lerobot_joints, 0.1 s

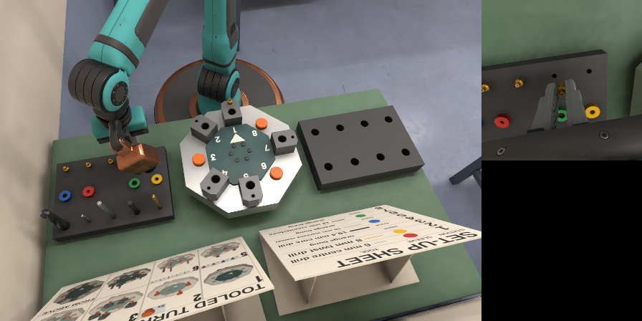R joints 25 -10 118 0 72 -40, 494 -206 88, 0 0 -100, -26 97 0, 11. Camera 905 34 777, -47 4 -88, 3 100 3
{"j1.pos": 25.4, "j2.pos": -10.2, "j3.pos": 117.5, "j4.pos": -0.1, "j5.pos": 72.3, "j6.pos": -40.3, "grip.pos": 10}

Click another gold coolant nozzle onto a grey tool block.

{"j1.pos": 20.7, "j2.pos": -14.2, "j3.pos": 117.7, "j4.pos": 0.0, "j5.pos": 76.3, "j6.pos": -35.6, "grip.pos": 0}
